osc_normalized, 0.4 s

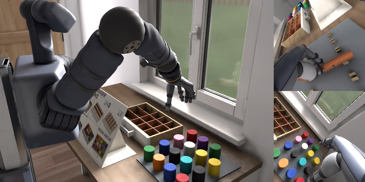R 491 -146 338, 0 0 -100, 87 50 0, 96, tips 15 -12 123, 21 106 124, 4 106 125, -13 107 122, -28 104 102. L 300 685 54, 0 -1 -100, -29 96 -1, 0, tips 15 -40 124, 24 -52 125, 7 -53 125, -10 -40 59, -21 -40 53. Camera 47 -913 753, 32 87 -38, 93 -36 -2

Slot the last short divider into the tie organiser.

[0.001, 0.001, 0.255, 0.000, 0.000, 0.000, -1.00, 0.000, 0.000, 0.000, 0.000, 0.000, 0.000, 0.000, 0.000, 0.000, 0.000, 0.000, 0.000, 0.000, 0.000, 0.000, 0.002, 0.002, 0.256, 0.000, 0.000, 0.000, 1.00, 0.000, 0.000, 0.000, 0.000, 0.000, 0.000, 0.000, 0.000, 0.000, 0.001, -0.005, -0.009, -0.002, -0.006, -0.005]
